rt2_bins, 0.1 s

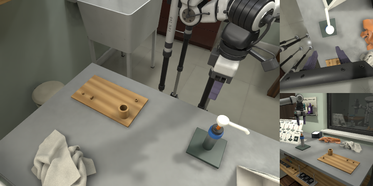R 610 253 276, 0 0 -100, 99 12 0, 60. Base. Camera 1050 299 678, -54 -39 -75, -59 80 1

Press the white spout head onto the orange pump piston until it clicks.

0 127 125 129 128 128 128 116 128 128 128
